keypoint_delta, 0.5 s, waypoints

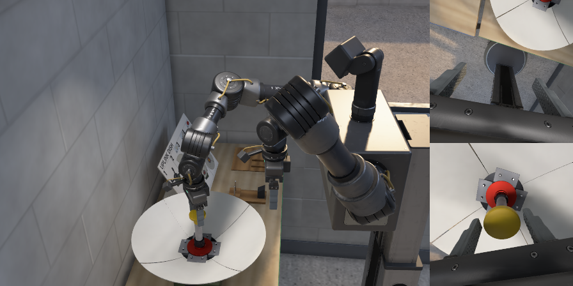R -97 1083 1255, 1 100 1, -35 0 94, 69. L 132 880 1112, 0 100 0, 6 0 100, 110. Base. Camera 1351, -2 54 84, 100 3 0

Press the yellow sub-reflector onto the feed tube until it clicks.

R502476503505499495500500503 L500500500 B500500500
